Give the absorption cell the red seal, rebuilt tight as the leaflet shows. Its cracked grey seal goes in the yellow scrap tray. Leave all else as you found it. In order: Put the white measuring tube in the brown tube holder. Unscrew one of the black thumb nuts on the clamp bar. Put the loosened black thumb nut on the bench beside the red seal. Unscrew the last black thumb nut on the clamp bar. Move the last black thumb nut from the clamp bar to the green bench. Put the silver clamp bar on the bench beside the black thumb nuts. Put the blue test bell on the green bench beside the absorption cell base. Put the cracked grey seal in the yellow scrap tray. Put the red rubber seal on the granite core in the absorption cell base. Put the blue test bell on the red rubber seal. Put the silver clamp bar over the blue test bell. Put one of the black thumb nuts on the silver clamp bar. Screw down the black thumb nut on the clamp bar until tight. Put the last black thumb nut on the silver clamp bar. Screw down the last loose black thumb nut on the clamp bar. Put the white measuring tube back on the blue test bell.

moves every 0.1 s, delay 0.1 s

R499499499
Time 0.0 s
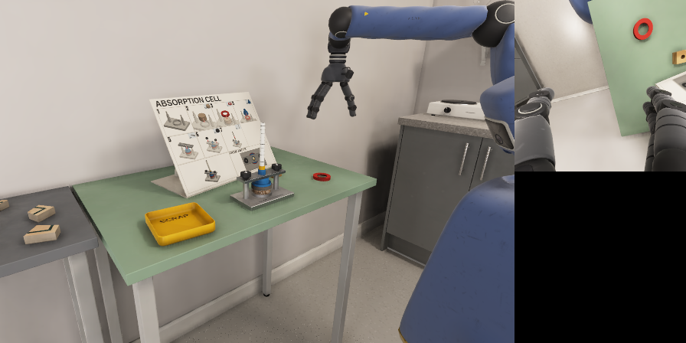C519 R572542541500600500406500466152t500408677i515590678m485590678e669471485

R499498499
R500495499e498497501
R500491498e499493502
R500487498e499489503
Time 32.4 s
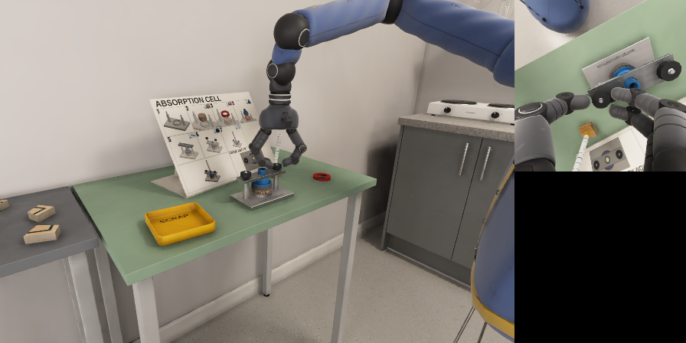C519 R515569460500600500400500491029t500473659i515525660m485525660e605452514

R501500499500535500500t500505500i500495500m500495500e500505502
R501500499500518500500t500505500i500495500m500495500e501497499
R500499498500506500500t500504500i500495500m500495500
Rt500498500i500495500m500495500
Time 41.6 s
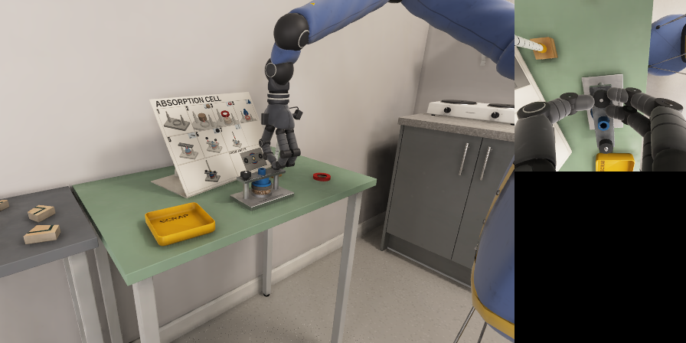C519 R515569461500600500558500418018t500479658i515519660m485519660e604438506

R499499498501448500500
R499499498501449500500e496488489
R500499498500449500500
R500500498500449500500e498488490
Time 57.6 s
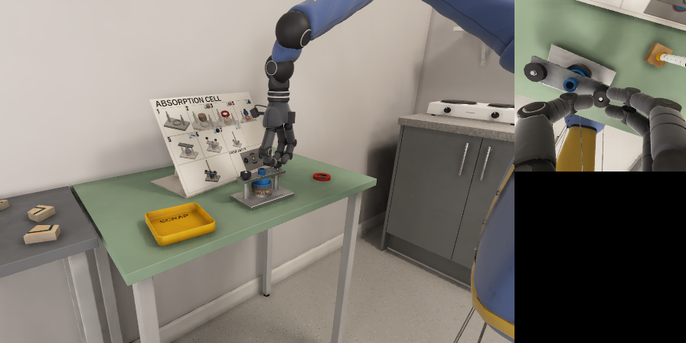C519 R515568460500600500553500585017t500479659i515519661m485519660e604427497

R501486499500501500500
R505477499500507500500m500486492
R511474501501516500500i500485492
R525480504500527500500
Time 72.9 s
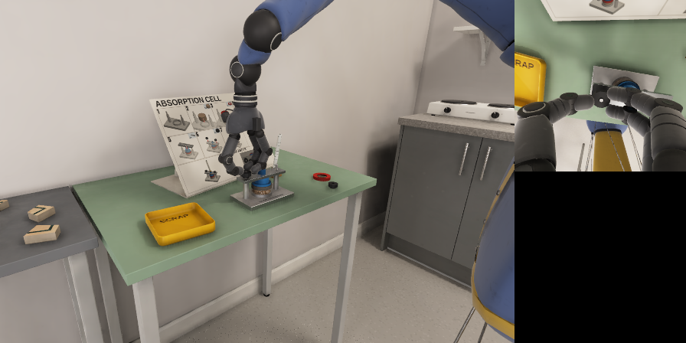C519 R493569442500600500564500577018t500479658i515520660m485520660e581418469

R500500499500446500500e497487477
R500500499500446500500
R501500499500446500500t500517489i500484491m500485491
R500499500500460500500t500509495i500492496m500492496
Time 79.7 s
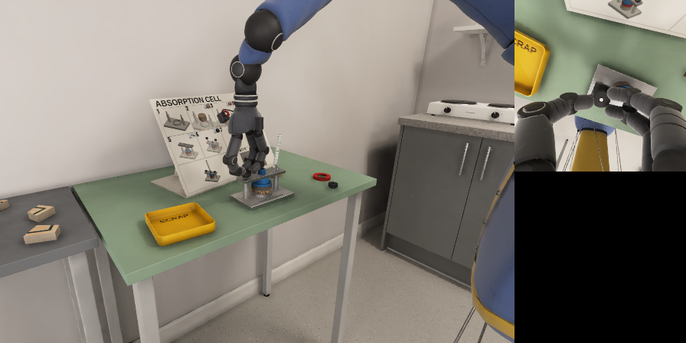C519 R493569442500600500547500588018t500479658i515520661m485519661e582415466

R500500499501445500500t500516491i500483491m500484491
R500500499500446500500t500515492i500485492m500485492
R500500499500462500500t500507497i500493497m500493497
Rt500499500i500501500m500501500e498501498
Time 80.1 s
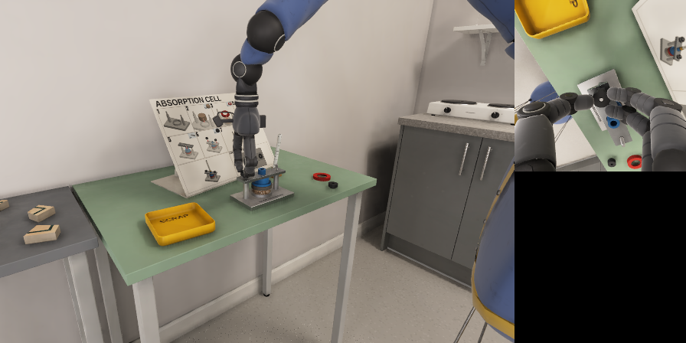C519 R494569442500600500471500596018t500479658i515520661m485519661e581409456

R500499499500513500500t500498500i500502500m500502500
R499499499500538500500t500496500i500503500m500503500
R499499498500552500500t500495500i500505500m500505500
R499500498500555500500i500505500m500506500
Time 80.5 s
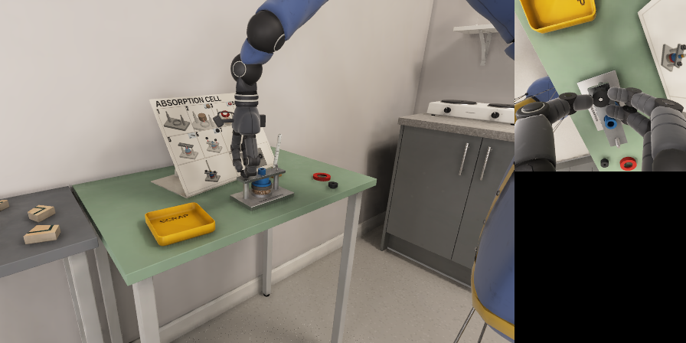C519 R493568443500600500481500598021t500477658i515521661m485520661e581411459

R500499498501554500500i500503499m500504499e499516523
R500499498501554500500
R499499498500553500500e498517520
R499500500500553500500
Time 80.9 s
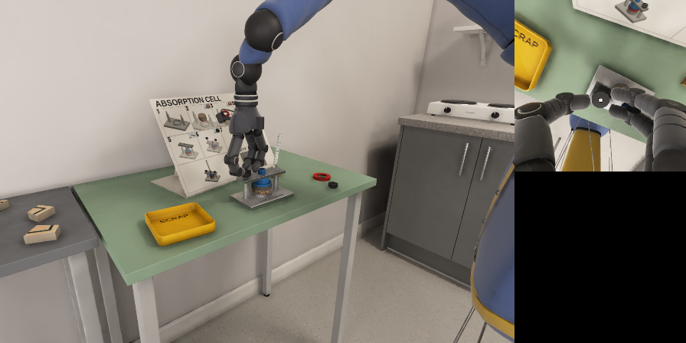C519 R493568442499600500556500583029t500473658i515525660m485525660e582417469

R499499500500552500500
R500499499500552500500e499519519
R500499500500552500500
R500499499500552500500
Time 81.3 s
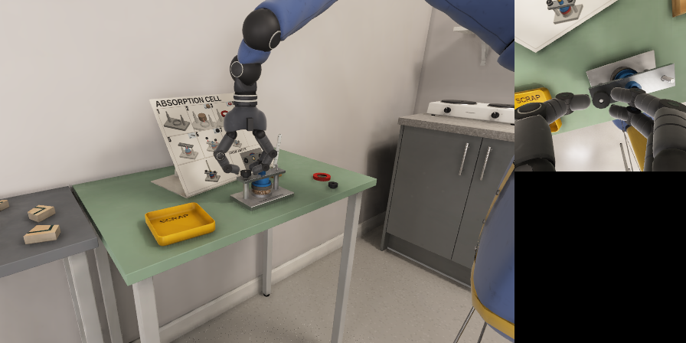C519 R493569443499600500595501530029t500473658i515525660m485525660e582424478

R501499499500553500500e498518516
R501500499500553499500
R501499499500552499500
R500499499500552500500e498519514
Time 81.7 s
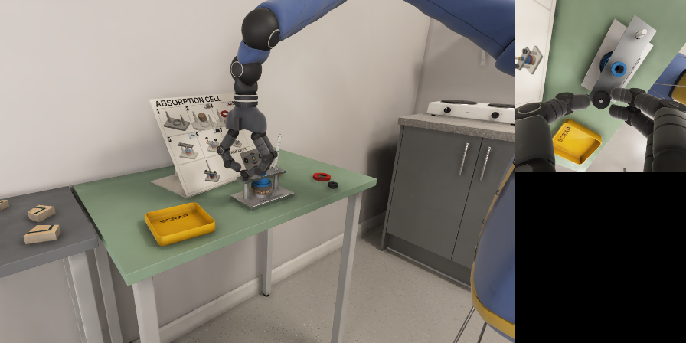C519 R493569443500600500585500448029t500473658i515525660m485525660e583431485

R501500499501552500500
R501500499501552500500
R501499499500552500500e498519513
R500498499500553500500
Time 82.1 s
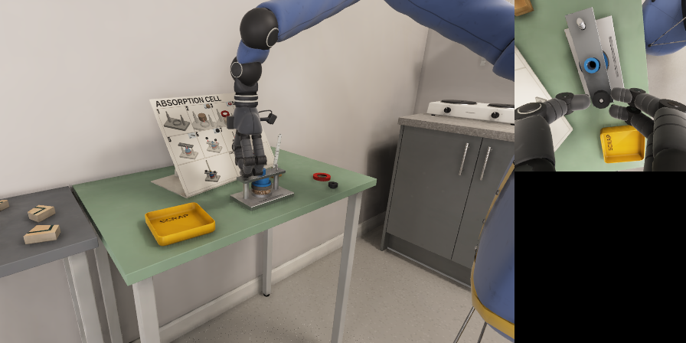C519 R493569443500600501527501404029t500473658i515525660m485525660e582439491

R501499498500552500500e498517510
R501500498500550500500
R501499498500550500500e499516509
R500499499500550500500
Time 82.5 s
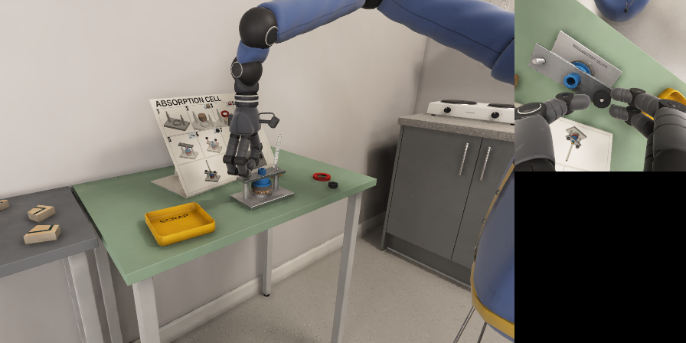C519 R493569443500600500454500411029t500473658i515525660m485525660e582445496

R500499499500550500500
R501499498500550500500e498517508
R500499498500550500500
R500499497500550500500e497515506
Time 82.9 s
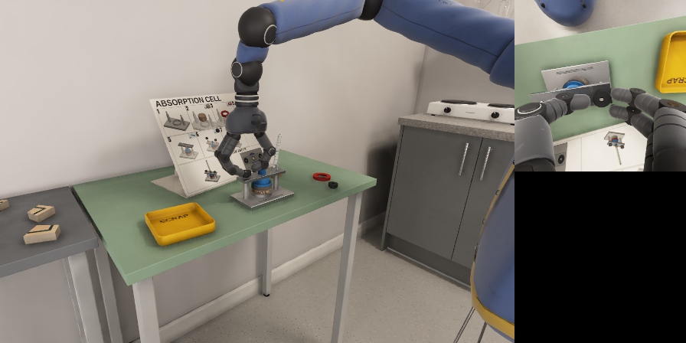C519 R494569443500600500407500464029t500473658i515525660m485525660e582452499

R500500497500548500500t500505500i500497500m500497500
R501499498500534500500t500506500i500495500m500495500e499505502
R501500499500517500500t500506500i500495500e500496498
Rt500500501i500495500m500495500
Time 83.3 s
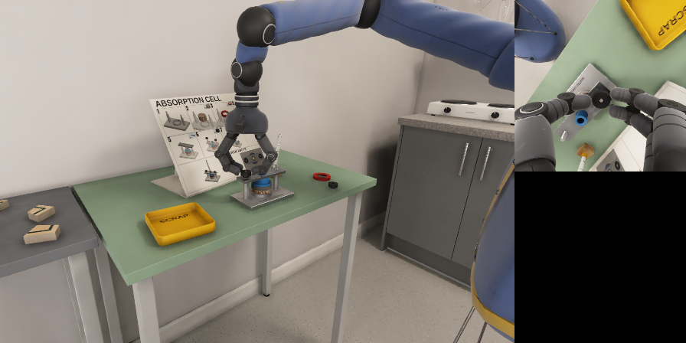C519 R494569443500600500404500527024t500477658i515523660m485523660e581456501

R500499498500501500500t500498500i500495500m500495500
Rt500501499i500498499m500498499
Rt500510494i500491495m500493496
R501499498500497500500t500519489i500485491m500486492
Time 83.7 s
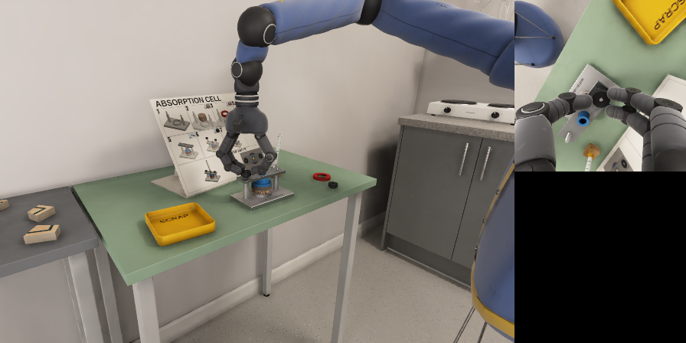C519 R494569443500600500405500532020t500477659i515519661m485519660e582455500

R501499499500481500500t500517490i500486492m500487493
R501499499500462500500t500515491e501491495
R500499499501451500500t500518490i500483491m500485492
R500499499501448500500t500519488i500482490m500483491e500486492
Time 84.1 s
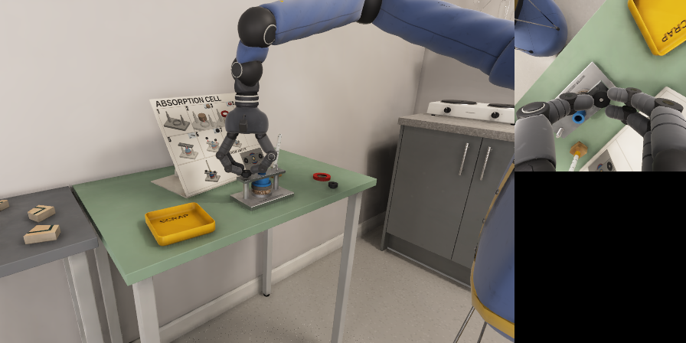C519 R494569443500600500400500505018t500479658i515520660m485519660e582453499

R500499499500448500500
R501499499500448500500t500522487i500479489m500481490e500485491
R501499499500448500500
R501499499501448500500
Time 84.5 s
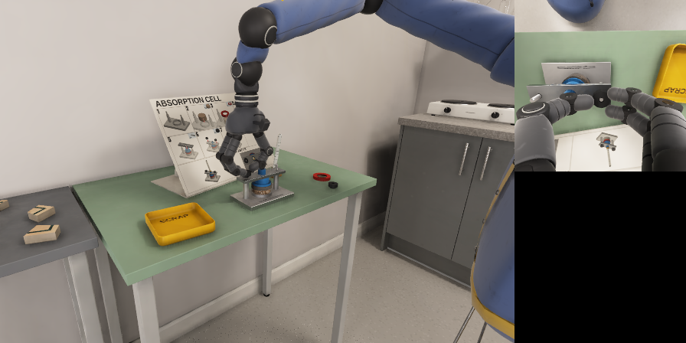C519 R493569443500600500423500436018t500479658i515520660m485519660e583446496

R501499499501448500500e499485489
R500500499501448500500t500520488i500480489
R500500499500448500500t500519489m500482491e499484487
R501500499500448500500i500481490m500483491
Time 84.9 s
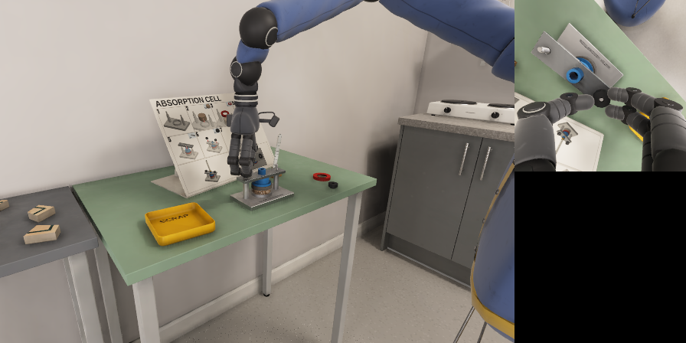C519 R493569443500600500487500401018t500479658i515520661m485519660e583440492

R501500499501448500500t500518490i500482490
R501500499501448500500t500517490m500484491e498485485
R501500499501448500500
R501500500501449500500e498484484
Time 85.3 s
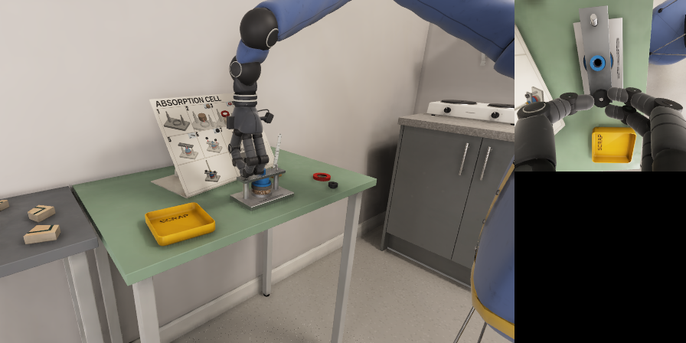C519 R493569443500600500558500418018t500479658i515520661m485519660e582433486

R500500500500448500500i500483491
R500500500500447500500e497484482
R500500500501446500500
R500500500501446500500
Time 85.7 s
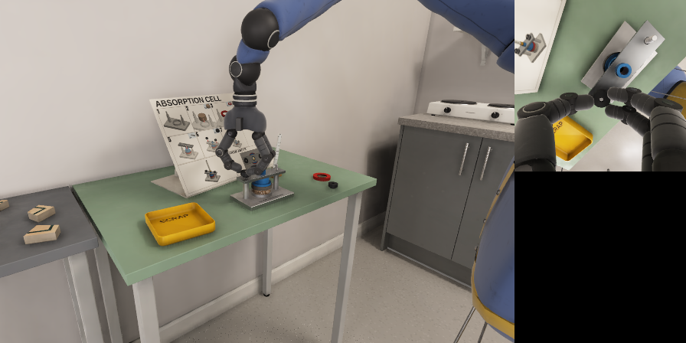C519 R492569443500600500598500480018t500479658i515520661m485519660e582425479

R500500500500446500500e498485480
R500500500500446500500
R500500500501445501500
R500499500500445501500e498486478
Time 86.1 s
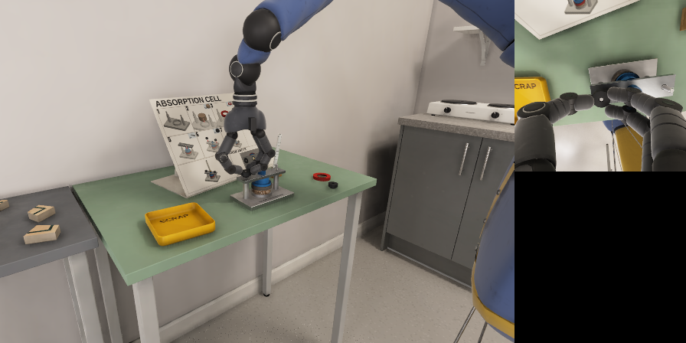C519 R493569442500600500584500554018t500479658i515520661m485519660e581418470

R500499500500446500500
R500499500500445500500
R500500499500446500500
R500499499500446500500e495488473
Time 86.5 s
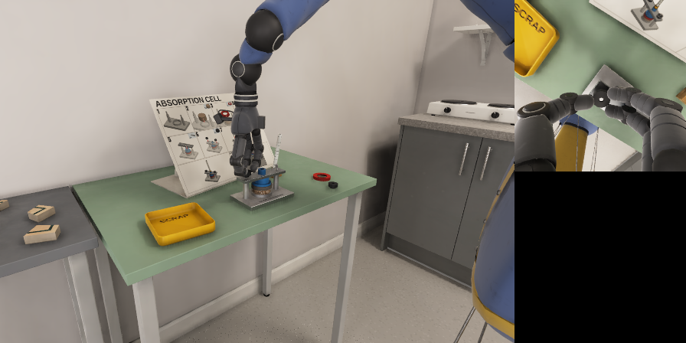C519 R493568442500600500521500598018t500479658i515520661m485519660e581412460

R500499499501451500500t500512494i500487494m500489494
R500500499501470501500t500504498i500496498m500497498e497497490
R499500498500495500500t500499500i500501500m500501500e500509515
R499500498500524500500t500497500i500502500m500502500e502520537
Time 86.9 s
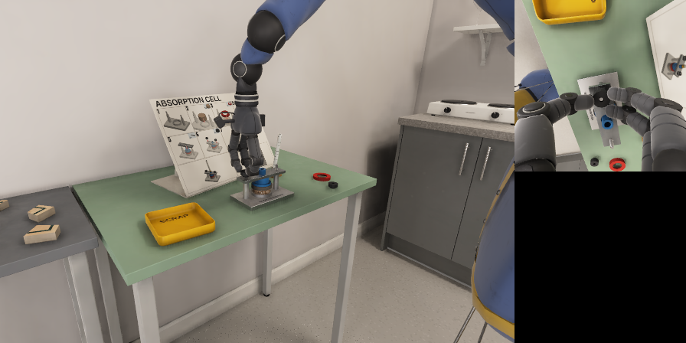C519 R494568442500600501458499591018t500479658i515520661m485519660e580407452

R498500499500544500500t500496500i500504500m500504500
R499500499500553500500t500495500i500505500m500505500
R499499497500554500500m500505500
R500498498500553500500i500502499e499517522
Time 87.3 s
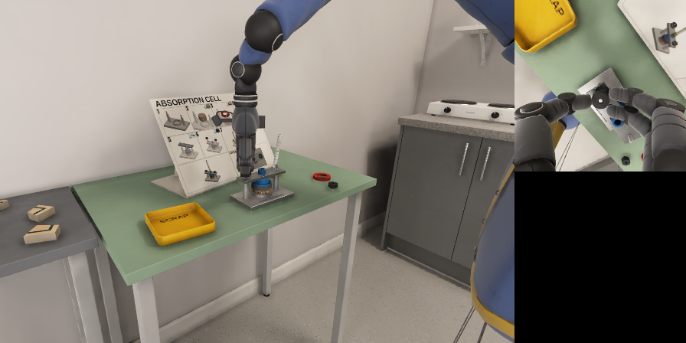C519 R493569442500600500507500600025t500475658i515523661m485522661e581415465

R500499499501553500500
R499499500501552500500
R499500499500552500500
R499499499500553500500e499519519
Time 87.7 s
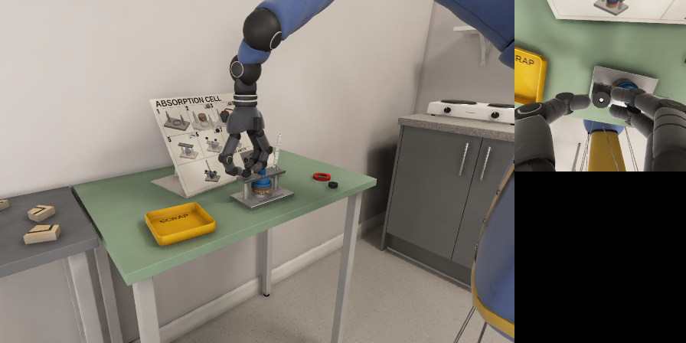C519 R493569442500600500568500573029t500473658i515525660m485525661e582421474

R500499499500553500500
R500498499500552500500
R501499500500552500500e499519516
R500500500501552500500
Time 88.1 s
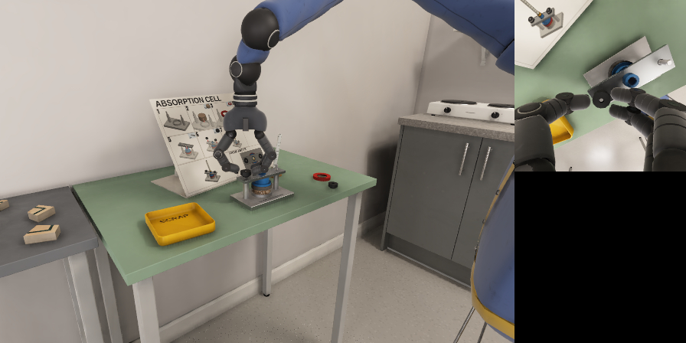C519 R493568443500600500600500497029t500473658i515525660m485525661e582429483

R500499499501552500500
R501499499500552500500e498519515
R501500499500552500500
R501499499500552500500e498518512
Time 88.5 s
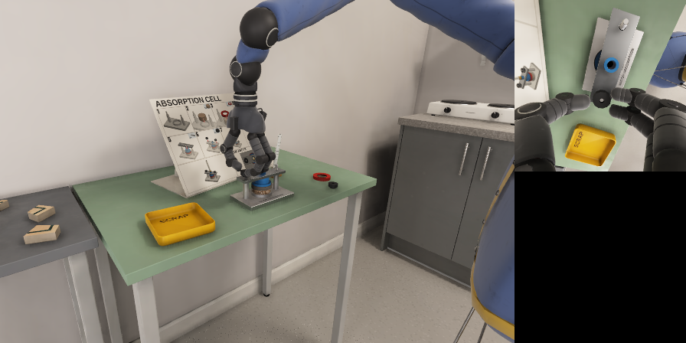C519 R493569443500600500571501429029t500473658i515525660m485525661e583436489

R501500499500552500500
R501499499500551500500e499517511
R501499498500550500500
R501498498500550500500
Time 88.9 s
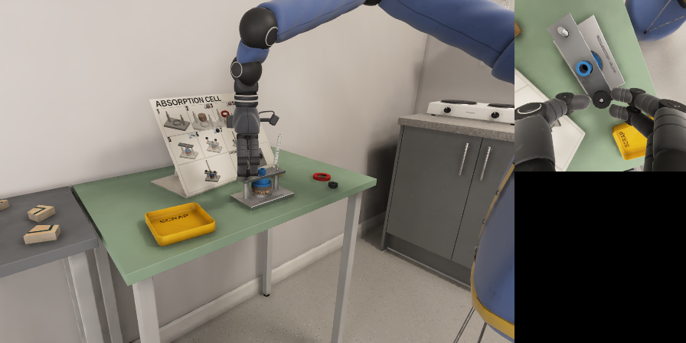C519 R493569444500600500503500400029t500473658i515525660m485526661e583443494

R501500499500550499500e498517510
R501499499500550500500
R501499498500550500500e498515507
R501499498500550500500
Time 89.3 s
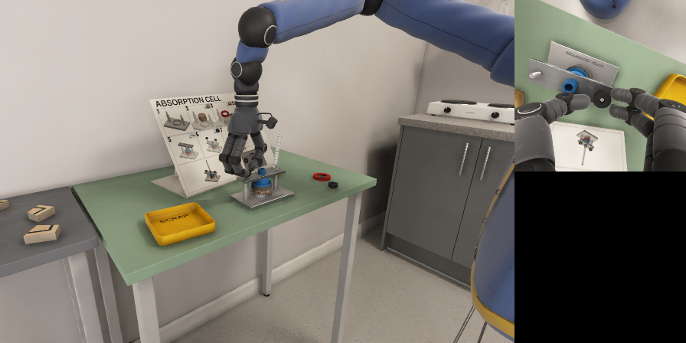C519 R494569443500600500436500423029t500473658i515525660m485526661e582449498

R500499498500550500500
R500499498500551500500e498515506
R500499498500550500500
R501499498500545500500t500506501i500495500m500494500e498512504
